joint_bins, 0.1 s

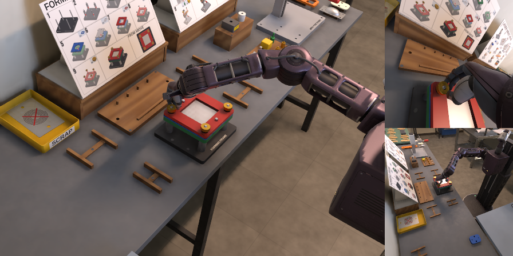R joints 100 5 -115 58 72 -75 93, 656 -42 113, 1 -1 -100, 82 -58 1, 4, tips 3 33 101, 19 53 105, 5 46 102, -8 35 48, -18 34 43. Torso joints 569. Base. Camera 82 893 1080, 34 -64 -69, -82 -56 11

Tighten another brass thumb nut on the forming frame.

128 128 128 127 128 128 128 0 127 126 128 128 128 128 128 129 128 128 129 127 128 128 128 128 128 128 128
